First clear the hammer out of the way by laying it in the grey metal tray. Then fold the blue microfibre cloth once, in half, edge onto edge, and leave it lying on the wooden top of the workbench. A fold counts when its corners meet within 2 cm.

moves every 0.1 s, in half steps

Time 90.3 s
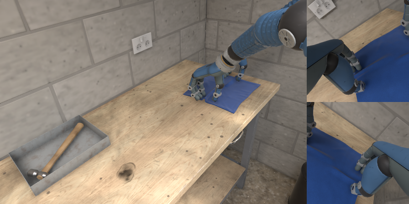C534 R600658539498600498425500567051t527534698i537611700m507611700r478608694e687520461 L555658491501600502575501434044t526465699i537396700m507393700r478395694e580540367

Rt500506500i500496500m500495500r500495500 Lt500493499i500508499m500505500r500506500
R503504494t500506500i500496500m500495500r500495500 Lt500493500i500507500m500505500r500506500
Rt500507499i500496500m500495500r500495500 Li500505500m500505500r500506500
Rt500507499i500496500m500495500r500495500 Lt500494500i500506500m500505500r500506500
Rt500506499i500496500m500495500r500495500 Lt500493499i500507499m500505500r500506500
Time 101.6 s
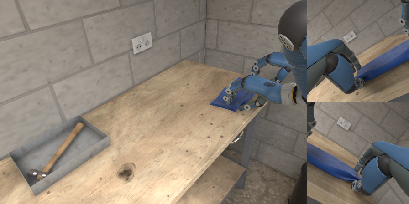C534 R629654513458582538438443554041t527542697i537609699m507608699r478608694e743530474 L585655464458582538561557445039t527457697i537391699m507392699r478392694e579540366

Rt500499501 Lt500502501
hold
R500496497m500499500
R499490499499500499500 L499492499499500499500
R497480500496500496500 L497480500497500494500t500503501
R494458506491500489500t499498500 L490458499491498489500
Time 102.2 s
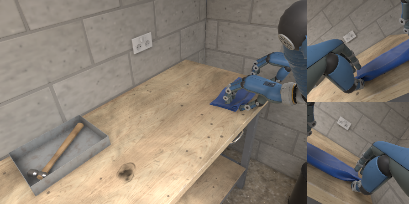C534 R629654513458583537438444555040t527542698i537608699m507608699r478609694e743529473 L585654464458583537561556444040t526458698i537392699m507392700r478392694e579540366

R496434516486500483500t499500500 L480434497486498483500t500501500
R508412538481500476500t500501500 L457414484480500478500t500499499
R521400562477500472500 L436402469477500472500e411424400
R534396583474500469500 L419398455474502469500t500499500e398428381
R538396593474502469500 L411400448474502466500e398438376
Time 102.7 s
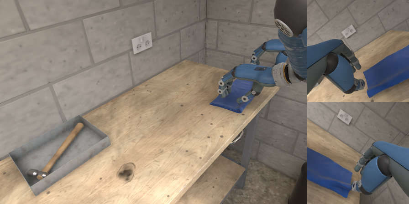C534 R631641521471593525430462560040t526542698i537607699m507607699r478609694e742509460 L578640461470592525569539439041t526459698i537392699m507392699r478391694e567526351

R540404588477502472500 L414406450475502471500e410452383
R537414580481504473500 L423416453478500473500e426468398
R528432560486502480500 L439434463484500479500e448484427
R522452543491502486500 L457452472490500485500
R512470522497502492500 L476470482494500492500
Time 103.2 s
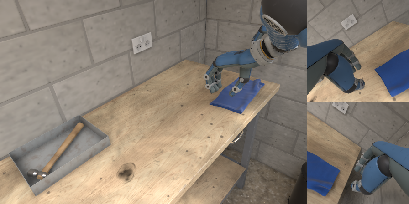C534 R638627535486599510426483565040t526542698i537608699m507607699r478609694e737499451 L565627453487598512573518434040t526458698i537392699m507392700r478391694e553518331

hold
R503492500
L499496496
hold
hold
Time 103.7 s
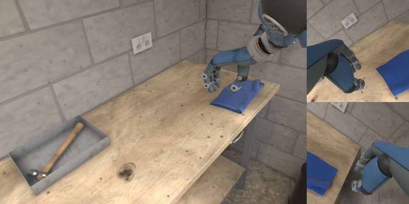C534 R640624537489599510426485565040t526542698i537608699m507607699r478609694e735497449 L563625451489599510574515434040t526458698i537392699m507392700r478391694e552518329

hold
hold
L500498497
L499498499
hold
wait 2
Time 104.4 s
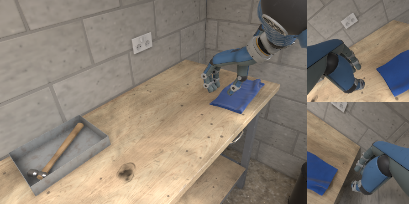C534 R640625537489599510426485565040t526542698i537608699m507607699r478609694e735497449 L563625451489599510574515434040t526458698i537392699m507392700r478391694e552518329

R499496496
hold
hold
R500496497
hold
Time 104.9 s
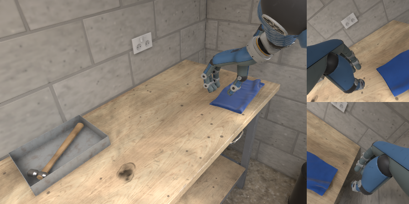C534 R640625537489599510426485565040t526542698i537608699m507607699r478609694e735497449 L563625451489599510574515434040t526458698i537392699m507392700r478391694e552518329

hold
